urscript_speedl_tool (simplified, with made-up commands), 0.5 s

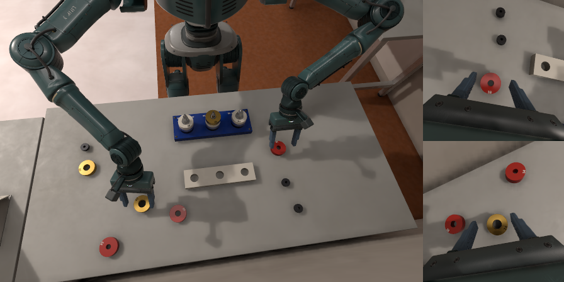R -204 724 96, 0 87 -50, -100 2 5, 72. L 280 723 305, 6 87 -50, -99 -1 -13, 72. Base. Camera 787, 3 92 39, 100 -3 0

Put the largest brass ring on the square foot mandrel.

right: speedl(in_tool([-0.040, 0.008, 0.051, 0.00, 0.00, 0.00]), a=5)
right: rq_move(88)
left: speedl(in_tool([0.000, 0.000, 0.000, 0.00, 0.00, 0.00]), a=5)
left: rq_move(88)
set_base([0.000, 0.000, 0.000])
